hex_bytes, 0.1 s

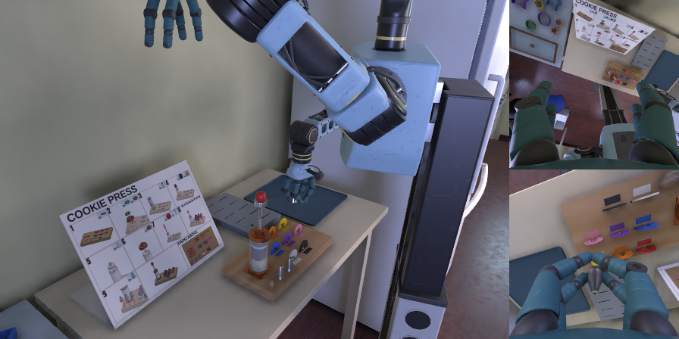R 152 592 1092, 0 100 0, -79 0 -61, 0, tips 19 -9 128, 19 4 127, -19 17 131, -19 -16 131. L -150 80 790, 0 100 0, 30 0 95, 112, tips 19 66 131, 19 -66 131, -19 -66 131, -19 66 131. Base. Camera 745, 1 41 91, 100 -2 0

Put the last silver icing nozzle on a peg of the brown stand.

8F48BF7DB80A80A867FFF800800800800800800800800800800800800800800800800800800000800800800800800800800800800800800800800800800
